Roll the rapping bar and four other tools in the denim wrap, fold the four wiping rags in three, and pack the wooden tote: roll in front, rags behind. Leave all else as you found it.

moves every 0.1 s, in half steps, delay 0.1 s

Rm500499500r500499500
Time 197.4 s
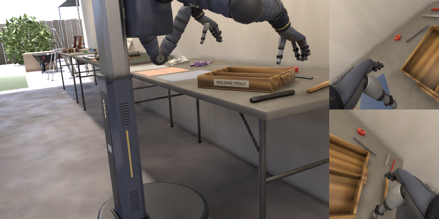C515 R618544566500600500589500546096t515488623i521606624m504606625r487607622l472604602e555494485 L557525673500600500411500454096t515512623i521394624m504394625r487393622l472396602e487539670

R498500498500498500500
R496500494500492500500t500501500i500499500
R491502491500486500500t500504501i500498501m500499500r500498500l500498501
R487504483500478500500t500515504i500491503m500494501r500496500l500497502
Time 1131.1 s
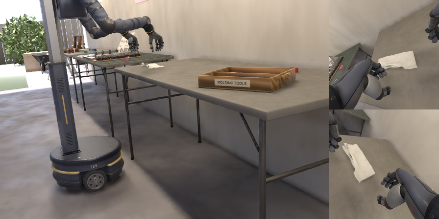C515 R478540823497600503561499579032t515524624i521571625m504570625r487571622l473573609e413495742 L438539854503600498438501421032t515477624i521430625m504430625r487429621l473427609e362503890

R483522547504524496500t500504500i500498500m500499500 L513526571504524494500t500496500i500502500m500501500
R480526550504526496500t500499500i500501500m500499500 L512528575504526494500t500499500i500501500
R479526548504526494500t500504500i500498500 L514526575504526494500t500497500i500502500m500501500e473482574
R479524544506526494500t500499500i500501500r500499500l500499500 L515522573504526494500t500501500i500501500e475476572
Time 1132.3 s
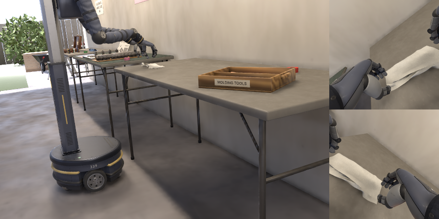C515 R467553849510599510591487540027t516526624i521568625m504569625r487570622l473572609e393510769 L447553895515599501410514460030t515476624i521431625m504431625r487431621l473428609e348493924

Rm500500499 L500500500500500500500
hold
hold
R500504500500500498500 L500504500
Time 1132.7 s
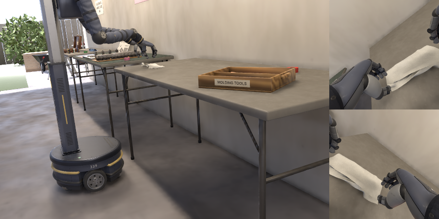C515 R467553850510599510591487540029t515525624i521569625m504569625r487570622l473572609e393510769 L447553896515599501409514460030t515476624i521431625m504431625r487431621l473429609e348492924

R500506498e505500492 L502510502
R498508498t500499500e509498489 L502512504500500502500t500499500i500501500m500501500
R502506500t501504500i500498500m500499500e508498493 L502512504t500497500i500502500
R500506502502500500500t501500500i500499500e502498498 L504510504498500502500t500499500i500501500
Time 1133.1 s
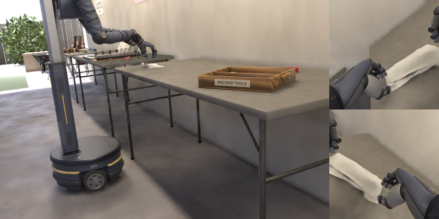C515 R467554849511599510591486540029t515525624i521569625m504569625r487570622l473572609e394509768 L447555896514599501409513460029t515475624i521431625m504431625r487431621l473429609e348493924

R500504502t501503500i500498500e502500498 L502510502
R498504500t500498500i500501500e502500498 L502510504i500499500
R500504500500500498500m500501500e502500498 L502512502500500502500
R500504500i500501500e502498498 L504510502
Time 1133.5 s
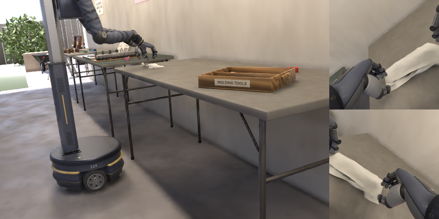C515 R467555850511599511591486540026t515527624i521568625m504568625r487570622l473572609e394509768 L448557897513599500409512460027t515474624i521432625m504432625r487431621l473429609e349493923

R500506502 L504510504498500502500
R500506502 L502510504
L502510504500500502500l500501500
R500504500502500498500 L502510502
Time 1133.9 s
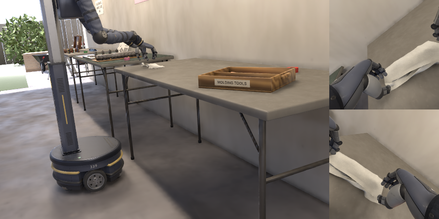C515 R467557850512599510591485540029t515525624i521569625m504569625r487570622l473572609e395509768 L449560897512599499409510460028t515474624i521432625m504432625r487431621l473429609e350493923

R500506500e504498494 L502510502
R498506500 L502510500498500502500
R500504500 L502512502
R500506500 L502512502
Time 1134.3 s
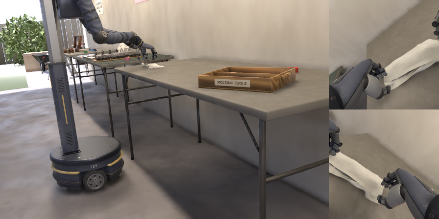C515 R467558850513599511590484539029t515525624i521569625m504569625r487570622l473572609e395509767 L449562898510599499409509460028t515474624i521432625m504432625r487431621l473429609e351493922

R500506500 L502512502
R500506500e506498496 L502510502
R500506500500500498500e508498493 L500510502500500502500
R500506498e506498496 L500512502
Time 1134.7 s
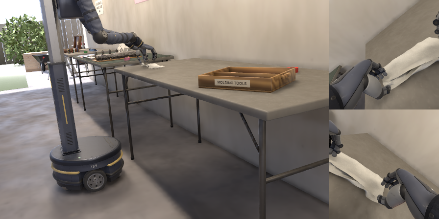C515 R467559850513599511590484540029t515525624i521569625m504569625r487570622l473572609e395509767 L450565898510599499409508460028t515474624i521432625m504432625r487431621l473429609e352494921

R498506500e504498496 L500512500
R498506500e504498498 L498510500
R500506500 L498512500
R500506500 L500512500
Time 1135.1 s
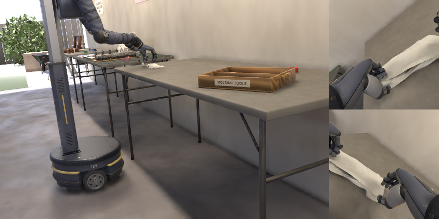C515 R467560850514598511590483540029t515525624i521569625m504569625r487570622l473572609e396508766 L450567898509600499409508460028t515474624i521432625m504432625r487431621l473429609e352494920

R500506500 L500512500
L500512500
R498504500 L500512500
L500508500
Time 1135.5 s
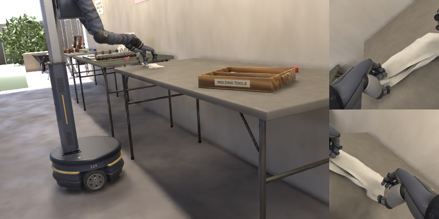C515 R467561850514598511590483540029t515525624i521569625m504569625r487570622l473572609e396508766 L450570899509600499409508460028t515474624i521432625m504432625r487431621l473429609e353495919

R500502500
hold
L500500500
hold
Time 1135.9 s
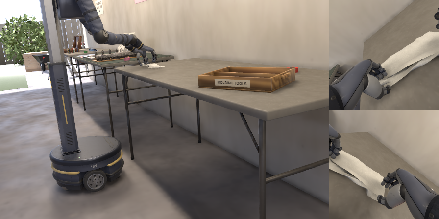C515 R467562850514598511590483540029t515525624i521569625m504569625r487570622l473572609e396508766 L450571899509600499409508460028t515474624i521432625m504432625r487431621l473429609e353495918

Lr500504500l500504500
L502498500498500502500t500495499i500503499m500501499r500506500l500506500
L504496502t500496500i500505500m500504500r500504500l500503500
Ll500501500
Lt500499500i500501500m499500500r500502500l500502500
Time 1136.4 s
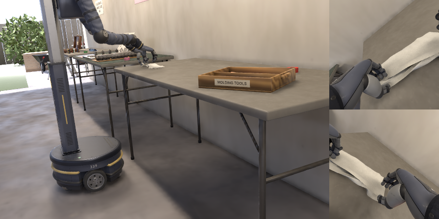C515 R467562850514598511590483540029t515525624i521569625m504569625r487570622l473572609e396508766 L450570899508600498409506460021t515471624i521435625m504434625r487436621l473434609e353495918

L502500502t500502500i500501500m499500500r500501500l500501500
Lt500497500i500504500m500504500r500504500l500504500
Lm500504500
Li500505500m500505500r500504500l500504500
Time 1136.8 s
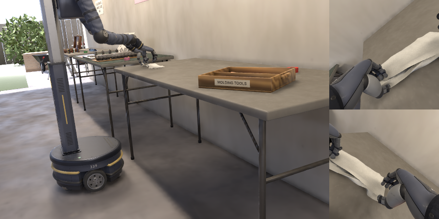C515 R467562850514598511590483540029t515525624i521569625m504569625r487570622l473572609e396508766 L450571899508600498409506460018t515470624i521438625m504437625r487438621l473436609e354495918

L502498500t500497500i500504500m500505500
L500498502500502502500t500497500i500505500r500505500l500505500
Li500505500m500505500l500505500
L500500500500500500500t500497500i500505500m500505500r500505500l500505500
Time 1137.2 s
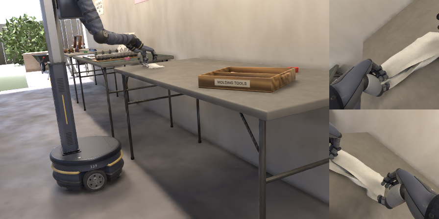C515 R467562850514598511590483540029t515525624i521569625m504569625r487570622l473572609e396508766 L450570899507600498408506461008t515466624i521444625m504442625r487443621l473441609e354494918

Lt500497500i500505500m500505500r500505500l500505500
Lt500496501i500506500m500505500r500505500l500505500
Lt500496500i500506499m500506500r500505500l500505500
Lt500494500i500506498m500506500r500505500l500504500
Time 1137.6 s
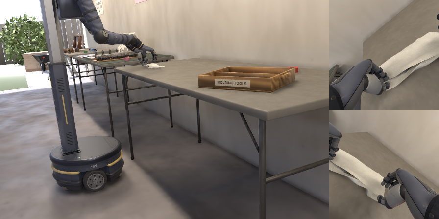C515 R467562850514598511590483540029t515525624i521569625m504569625r487570622l473572609e396508766 L451570899507600498408506460003t515465625i521448626m504447626r487449622l473448609e354494918

Li500503499m500504499
Lt501488497i499507498m501503498
Lt501481494i498511496m501505497
Lt502477491i498514494m501507496
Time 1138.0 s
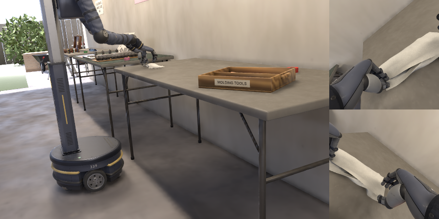C515 R467562850514598511590483540029t515525624i521569625m504569625r487570622l473572609e396508766 L451570899507600498408506460001t515465626i522449626m504449626r487453622l473451609e354494918

hold
hold
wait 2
L500496500
L500492500
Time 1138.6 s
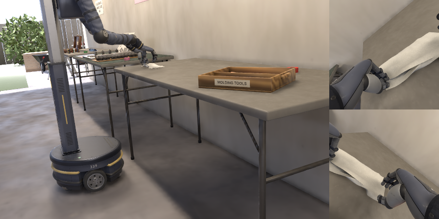C515 R467562850514598511590483540029t515525624i521569625m504569625r487570622l473572609e396508766 L451570899507600498408506460000t515464625i522449626m504449626r487453622l473451609e354494918

L500488498e501494510
L500484496500500498500e499494510
L498480496e497494510
L498478498500500498500
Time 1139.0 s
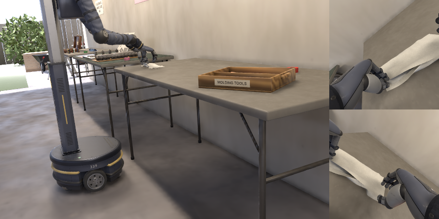C515 R467562850514598511590483540029t515525624i521569625m504569625r487570622l473572609e396509766 L451568899508600498408507461000t515464625i522449626m504449626r487453622l473451609e354494920

L500478498
L500482498502500498500
L500486498
Lt502478492
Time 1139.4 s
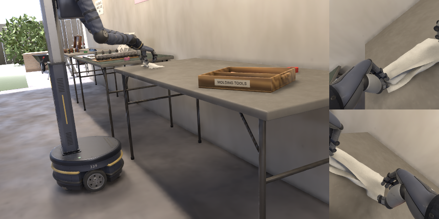C515 R467562850514598511590483540029t515525624i521569625m504569625r487570622l473572609e396509766 L450563898510600498408508461000t515464625i522449626m504449626r487453622l473451609e353493922

L500496500
hold
hold
hold
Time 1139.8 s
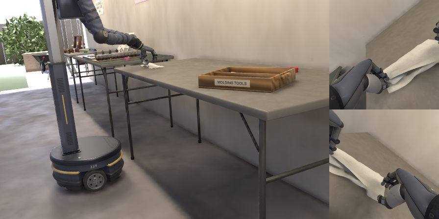C515 R467562850514598511590483540029t515525624i521569625m504569625r487570622l473572609e396509766 L450562898510600499408508461000t515464625i522449626m504449626r487453622l473451609e353493922

L500496500
L500492498
L500484498
L502478498
L502472498
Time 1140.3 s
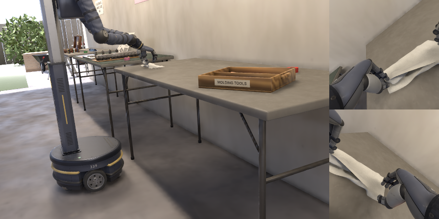C515 R467562850514598511590483540029t515525624i521569625m504569625r487570622l473572609e396509766 L450561898510600499408508461000t515464625i522449626m504449626r487453622l473451609e352492922

L502472498
L502472498
L500472498
L500472496
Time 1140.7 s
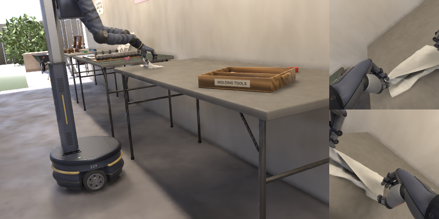C515 R467562850514598511590483540029t515525624i521569625m504569625r487570622l473572609e396509766 L451555897510600499408508461000t515464625i522449626m504449626r487453622l473451609e352491924

L500472496
L500472496
L500476496
L500482498
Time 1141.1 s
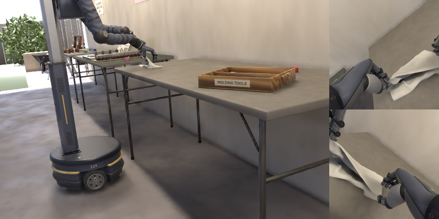C515 R467562850514598511590483540029t515525624i521569625m504569625r487570622l473572609e396509766 L451549897510600499408509461000t515464625i522449626m504449626r487453622l473451609e352490926

L500488498
L500494500
Le504496504
hold
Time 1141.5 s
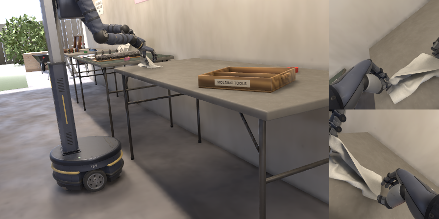C515 R467562850514598511590483540029t515525624i521569625m504569625r487570622l473572609e396509766 L451546896510600498408508461000t515464625i522449626m504449626r487453622l473451609e353489926

hold
Rr500499500l500499500 L500500500
R498502504500500502500t500505500i500498500m500499500
R496506506498500504500t500499500i500501500m500501500
R497506508498500504500t500504500i500498500m500499500
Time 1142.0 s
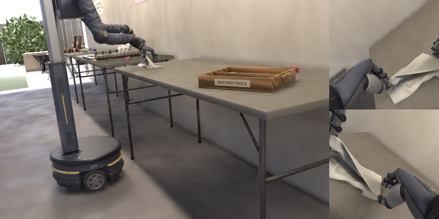C515 R467562850513598511590483540028t515526624i521568625m504569625r487569622l473571609e396509767 L451546896510600499408508461000t515464625i522449626m504449626r487453622l473451609e353489927

R497506508498500504500t500499500i500499500
R497508510498500504500i500499500
R497508510498500504500t500498500
R497506508498500504500
